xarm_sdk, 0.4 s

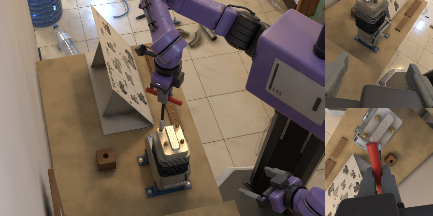R 399 -273 456, 0 0 -100, 97 26 0, 13. L 395 63 365, -10 -80 -59, -99 13 0, 94. Base. Camera 1100 269 1592, -47 -37 -80, -66 75 5
right.set_servo_cartesian([399.1, -273.5, 455.6, -179.8, 0.2, 104.9])
right.set_gripper_position(121)
left.set_servo_cartesian([394.7, 63.0, 364.7, -179.8, -53.8, -97.6])
left.set_gripper_position(850)
base.move(0.0, 0.0, 0.0)

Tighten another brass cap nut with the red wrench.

right.set_servo_cartesian([400.0, -275.3, 455.7, -179.8, -0.2, 155.6])
right.set_gripper_position(95)
left.set_servo_cartesian([394.6, 63.4, 364.7, -179.9, -53.8, -97.6])
